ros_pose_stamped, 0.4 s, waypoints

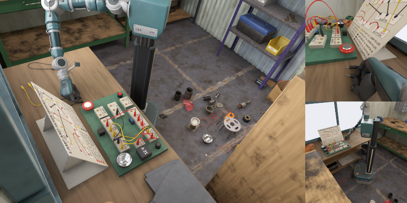R 407 -276 776, -9 46 -88, 98 21 0, 1, tips 18 35 106, 19 57 107, 7 43 65, -10 41 58, -21 40 53. Base. Camera 1211 182 1791, -67 -3 -74, -19 97 14
pose: {position: {x: 0.4069, y: -0.2762, z: 0.7758}, orientation: {x: -0.609, y: -0.755, z: -0.154, w: 0.187}}
gripper: {position: 0.0005}
thumb: {thumb_x: 0.0181, thumb_y: 0.0346, thumb_z: 0.1056}
index: {index_x: 0.0188, index_y: 0.0568, index_z: 0.1071}
middle: {middle_x: 0.0066, middle_y: 0.0434, middle_z: 0.0654}
ring: {ring_x: -0.0097, ring_y: 0.0411, ring_z: 0.0584}
little: {little_x: -0.0213, little_y: 0.0401, little_z: 0.0533}
base: {forward: 0.0000, left: 0.0000, turn_left: 0.000}

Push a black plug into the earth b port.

pose: {position: {x: 0.4068, y: -0.2755, z: 0.7746}, orientation: {x: -0.609, y: -0.755, z: -0.154, w: 0.188}}
gripper: {position: 0.0000}
thumb: {thumb_x: 0.0180, thumb_y: 0.0437, thumb_z: 0.1017}
index: {index_x: 0.0198, index_y: 0.0496, index_z: 0.1041}
middle: {middle_x: 0.0066, middle_y: 0.0444, middle_z: 0.0635}
ring: {ring_x: -0.0106, ring_y: 0.0429, ring_z: 0.0557}
little: {little_x: -0.0215, little_y: 0.0417, little_z: 0.0511}
base: {forward: 0.0001, left: 0.0000, turn_left: 0.000}
